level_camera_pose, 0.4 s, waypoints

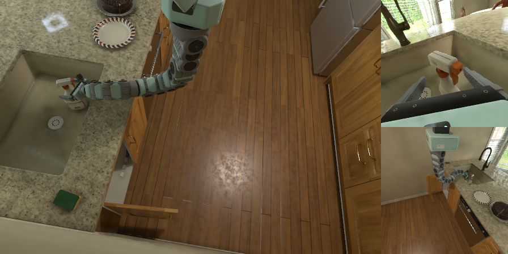R -585 1169 750, -82 48 33, 38 1 93, 110. Base. Camera 2074, 7 91 42, 100 -8 0
R354792437418548533538501593110 B500500500

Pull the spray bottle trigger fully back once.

R354792438431546556563500577110
